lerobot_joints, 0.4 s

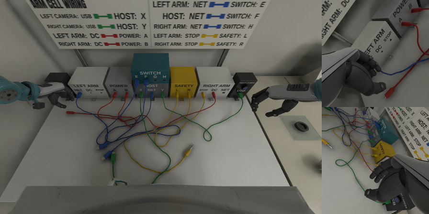R joints 83 95 -86 121 106 -50 -33, 370 -359 173, 0 0 -100, 64 77 0, 28, tips 16 25 124, 24 68 125, 7 69 125. L joints 66 82 -80 104 67 -37 18, 472 429 86, 1 5 -100, -97 23 0, 28, tips 15 -25 124, 24 -68 126, 6 -68 125. Torso joints 352. Base. Head 0 55. Camera 125 0 547, 57 0 -82, 0 -100 0
{"right_j1.pos": 83.2, "right_j2.pos": 95.5, "right_j3.pos": -85.6, "right_j4.pos": 121.0, "right_j5.pos": 106.3, "right_j6.pos": -49.9, "right_j7.pos": -32.6, "right_grip.pos": 29, "right_thumb_x.pos": 15.6, "right_thumb_y.pos": 25.5, "right_thumb_z.pos": 124.5, "right_index_x.pos": 24.2, "right_index_y.pos": 67.9, "right_index_z.pos": 125.3, "right_middle_x.pos": 6.6, "right_middle_y.pos": 68.6, "right_middle_z.pos": 125.4, "left_j1.pos": 65.8, "left_j2.pos": 81.9, "left_j3.pos": -80.2, "left_j4.pos": 103.9, "left_j5.pos": 66.9, "left_j6.pos": -36.5, "left_j7.pos": 17.7, "left_grip.pos": 29, "left_thumb_x.pos": 15.2, "left_thumb_y.pos": -25.0, "left_thumb_z.pos": 124.4, "left_index_x.pos": 24.4, "left_index_y.pos": -68.3, "left_index_z.pos": 125.9, "left_middle_x.pos": 6.2, "left_middle_y.pos": -68.1, "left_middle_z.pos": 125.3, "t1.pos": 352.3, "forward.pos": 0.0, "left.pos": 0.0, "turn_left.pos": 0.0, "pan.pos": 0.1, "tilt.pos": 55.3}

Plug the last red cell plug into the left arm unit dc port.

{"right_j1.pos": 83.2, "right_j2.pos": 95.5, "right_j3.pos": -85.5, "right_j4.pos": 121.0, "right_j5.pos": 106.3, "right_j6.pos": -49.9, "right_j7.pos": -32.6, "right_grip.pos": 29, "right_thumb_x.pos": 15.7, "right_thumb_y.pos": 26.0, "right_thumb_z.pos": 124.1, "right_index_x.pos": 24.2, "right_index_y.pos": 68.1, "right_index_z.pos": 125.3, "right_middle_x.pos": 6.6, "right_middle_y.pos": 68.6, "right_middle_z.pos": 125.3, "left_j1.pos": 63.4, "left_j2.pos": 83.5, "left_j3.pos": -80.6, "left_j4.pos": 103.4, "left_j5.pos": 61.2, "left_j6.pos": -35.0, "left_j7.pos": 26.8, "left_grip.pos": 29, "left_thumb_x.pos": 15.0, "left_thumb_y.pos": -24.9, "left_thumb_z.pos": 124.4, "left_index_x.pos": 24.9, "left_index_y.pos": -68.2, "left_index_z.pos": 125.0, "left_middle_x.pos": 5.5, "left_middle_y.pos": -68.6, "left_middle_z.pos": 125.4, "t1.pos": 352.3, "forward.pos": 0.1, "left.pos": 0.0, "turn_left.pos": 0.0, "pan.pos": 0.1, "tilt.pos": 55.3}
